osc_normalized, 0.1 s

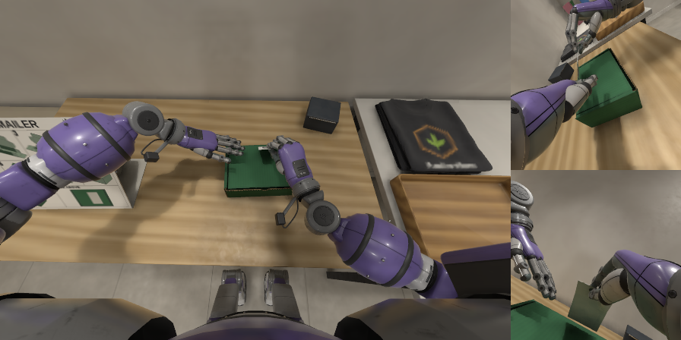R 397 -47 954, 73 37 -57, 58 10 81, 0, tips 16 44 124, 21 54 125, 4 53 126, -12 47 121. L 402 141 883, 0 0 -100, -22 98 0, 30, tips 55 -104 74, 26 -144 96, 5 -153 102, -18 -145 97. Base. Head 0 62. Camera 100 0 1387, 47 0 -88, 0 -100 0

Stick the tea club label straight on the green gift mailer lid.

[-0.004, 0.001, -0.017, 0.000, 0.000, 0.000, 1.00, 0.000, 0.000, 0.000, 0.000, 0.000, 0.000, 0.000, 0.000, 0.000, 0.000, 0.000, 0.000, 0.002, -0.006, -0.002, 0.000, 0.000, 0.000, 0.38, 0.000, 0.000, 0.000, 0.000, 0.000, 0.000, 0.000, 0.000, 0.000, 0.000, 0.000, 0.000, 0.000, 0.000, 0.000, 0.000, 0.000]
